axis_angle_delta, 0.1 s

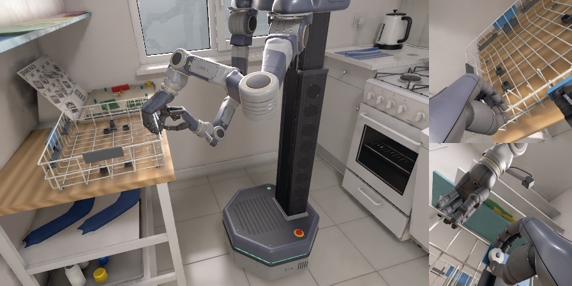R 494 60 913, 100 7 -1, 1 0 100, 20, tips 15 29 124, 23 64 125, 6 64 125, -11 43 56, -22 42 51. L 515 162 938, 0 0 -100, -100 -7 0, 0, tips 15 -39 124, 21 -54 125, 4 -55 125, -13 -53 121, -27 -52 109. Base. Camera 496 989 1328, -18 -85 -50, -97 24 -6

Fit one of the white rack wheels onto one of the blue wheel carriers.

right position: 0.1 0.0 -0.2; rotation: 0.31 -0.95 -0.09 0.2; gripper: 0.5; thumb: 0.0 0.8 -0.2; index: 0.0 -0.3 -0.1; middle: 0.0 -0.3 -0.2; ring: 0.0 0.0 0.0; little: 0.1 -0.1 0.1
left position: -0.1 0.0 0.0; rotation: 0.09 -0.05 0.99 0.2; thumb: 0.1 -0.7 -0.2; index: 0.0 0.4 -0.1; middle: 0.0 0.2 -0.1; ring: 0.1 0.2 0.0; little: 0.0 0.0 0.0
base: 0.0 0.0 0.0
